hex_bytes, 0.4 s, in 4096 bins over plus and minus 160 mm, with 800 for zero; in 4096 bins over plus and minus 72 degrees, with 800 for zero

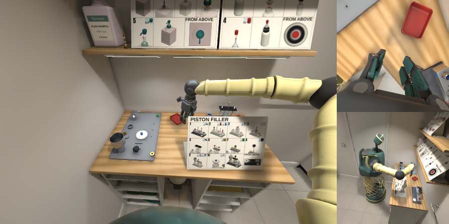R 120 494 574, -4 100 6, 79 -1 61, 48. Base. Camera 642, 0 61 79, 100 0 0

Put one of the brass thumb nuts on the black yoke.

8552AF9627EC79B9A08BA800800800
